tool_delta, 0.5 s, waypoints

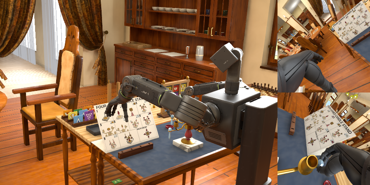R 248 758 2047, -4 100 1, -99 -4 12, 17, tips 13 23 104, 20 54 106, 6 52 105, -8 35 48, -18 34 44. L -74 513 1347, 0 100 0, 71 0 -70, 81, tips 13 10 103, 18 -89 104, 3 -90 105, -11 -90 102, -24 -88 86. Base. Camera 918, 1 28 96, 100 -3 0

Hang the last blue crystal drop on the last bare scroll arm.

R494490471500500503516t500492500i500508500m500510500r500498504l500499503 L500500500 B500500500
